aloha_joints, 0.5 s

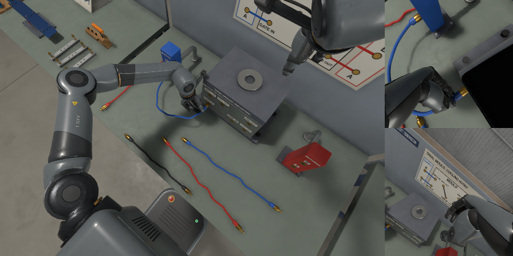R joints 125 45 -79 60 -86 89 -137, 584 6 556, 0 0 -100, 100 0 0, 30, tips 17 24 124, 26 70 125, 6 70 125, -13 40 67. L joints 71 69 -91 81 -76 59 -67, 577 219 64, 7 -70 -71, -1 -71 70, 2, tips 16 -33 125, 24 -52 125, 6 -50 125, -13 -41 57. Torso joints 714. Base. Camera 250 6 871, 27 21 -94, 62 -78 0
[1.243, 1.202, -1.591, 1.409, -1.331, 1.024, -1.163, 0.02, 0.016, -0.033, 0.125, 0.024, -0.052, 0.125, 0.006, -0.050, 0.125, -0.013, -0.041, 0.057, 2.181, 0.778, -1.378, 1.050, -1.498, 1.562, -2.386, 0.31, 0.017, 0.024, 0.124, 0.026, 0.070, 0.125, 0.006, 0.070, 0.125, -0.013, 0.040, 0.067, 0.714, 0.000, 0.000, 0.000]

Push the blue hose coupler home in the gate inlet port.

[1.248, 1.172, -1.580, 1.349, -1.319, 1.021, -1.180, 0.00, 0.023, -0.076, 0.103, 0.022, -0.029, 0.115, 0.006, -0.033, 0.113, -0.013, -0.043, 0.056, 2.181, 0.778, -1.377, 1.050, -1.498, 1.562, -2.386, 0.31, 0.017, 0.023, 0.124, 0.025, 0.070, 0.125, 0.006, 0.070, 0.125, -0.013, 0.040, 0.066, 0.714, 0.000, 0.000, -0.001]
